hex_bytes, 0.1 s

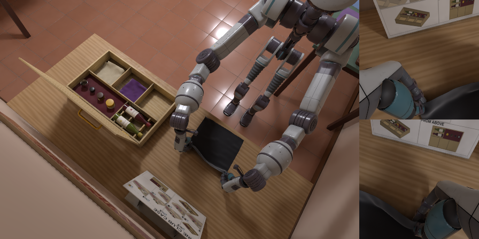R 167 1339 420, 56 81 18, -51 51 -69, 0, tips 21 52 151, 31 67 154, 6 66 152. L 373 1338 240, 2 81 59, 51 -52 69, 0, tips 20 -54 153, 31 -67 155, 6 -64 154. Base. Camera 2197, 7 91 40, 100 -8 0

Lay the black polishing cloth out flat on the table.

800800800800800800FCD7F479181980684C8197FF83280A800800800800800800FEB7FF86A80C8027BA80C7FF7BC816800800800
